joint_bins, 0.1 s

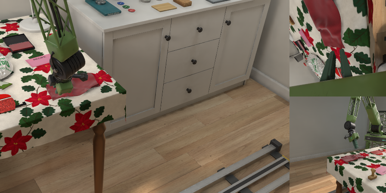R joints 13 41 125 88 33 -65, 763 -20 815, 30 50 -82, -42 -70 -58, 14. Torso joints 580. Camera -146 -849 1645, 74 36 -57, 49 -87 8

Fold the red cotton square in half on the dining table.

130 125 129 124 129 131 34 128
